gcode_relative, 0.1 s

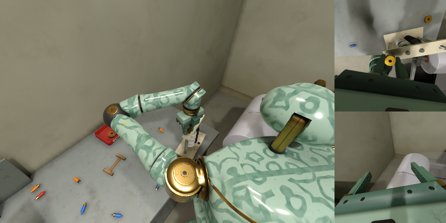R 520 -341 1008, 92 -20 -34, -21 -98 2, 110. L 373 161 995, 0 0 -100, 48 -88 0, 27. Base. Camera -115 312 1594, 72 -8 -69, -11 -99 1

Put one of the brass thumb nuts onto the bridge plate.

T2 G91 G1 X0.1 Y0.1 Z-1.9 A-0.1 B-0.2 C10.3 S0.0
